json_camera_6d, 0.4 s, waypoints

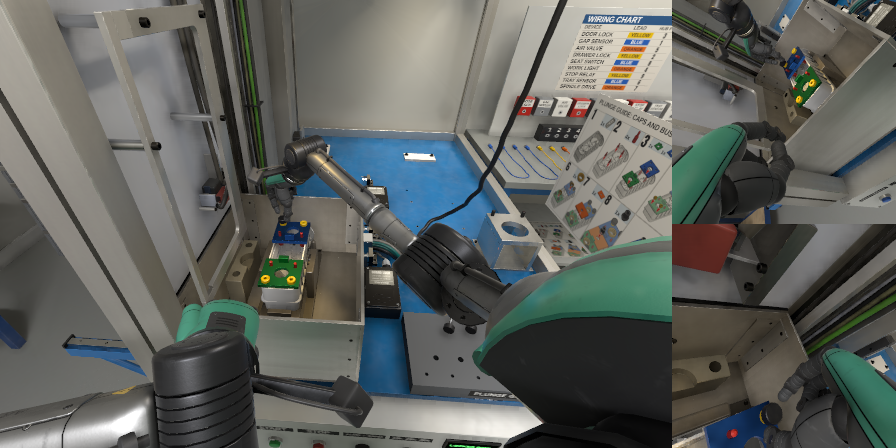R -133 -28 771, 1 79 61, -62 -47 62, 16, tips 15 26 124, 16 69 126, 6 44 74, -10 40 66, -22 39 60. L -134 172 376, -37 70 61, 4 67 -74, 0, tips 33 -78 95, 29 -110 121, 5 -40 64, -10 -37 59, -22 -38 54. Base. Head -36 36. Camera 1437, 2 -80 -60
{"right": {"position": [-0.133, -0.028, 0.771], "rotation": [-0.781, 0.387, -0.490, -0.625, -0.475, 0.620], "gripper": 0.016, "thumb": [0.015, 0.026, 0.124], "index": [0.016, 0.069, 0.126], "middle": [0.006, 0.044, 0.074], "ring": [-0.010, 0.040, 0.066], "little": [-0.022, 0.039, 0.060]}, "left": {"position": [-0.134, 0.172, 0.376], "rotation": [0.929, 0.251, 0.271, 0.037, 0.668, -0.744], "gripper": 0.000, "thumb": [0.033, -0.078, 0.095], "index": [0.029, -0.110, 0.121], "middle": [0.005, -0.040, 0.064], "ring": [-0.010, -0.037, 0.059], "little": [-0.022, -0.038, 0.054]}, "base": [0.000, 0.000, 0.000], "head": [-0.621, 0.620]}

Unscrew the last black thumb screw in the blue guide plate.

{"right": {"position": [-0.135, -0.017, 0.784], "rotation": [-0.781, 0.389, -0.488, -0.624, -0.478, 0.618], "gripper": 0.016, "thumb": [0.015, 0.025, 0.125], "index": [0.015, 0.068, 0.126], "middle": [0.006, 0.044, 0.075], "ring": [-0.010, 0.040, 0.066], "little": [-0.021, 0.039, 0.060]}, "left": {"position": [-0.133, 0.172, 0.376], "rotation": [0.929, 0.252, 0.270, 0.035, 0.668, -0.744], "gripper": 0.000, "thumb": [0.033, -0.078, 0.095], "index": [0.029, -0.109, 0.121], "middle": [0.005, -0.040, 0.064], "ring": [-0.009, -0.038, 0.060], "little": [-0.022, -0.038, 0.054]}, "base": [0.000, 0.000, 0.000], "head": [-0.621, 0.620]}
